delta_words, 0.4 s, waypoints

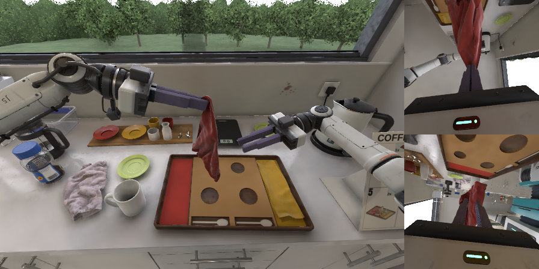R 136 348 377, -94 27 -21, 22 -1 -98, 25. L -2 180 341, 95 30 12, -13 0 99, 2. Base. Head -3 39. Camera 532, 0 63 78, 100 0 0

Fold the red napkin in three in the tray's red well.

R right 0 L tipaway 0 close 2 B500500500
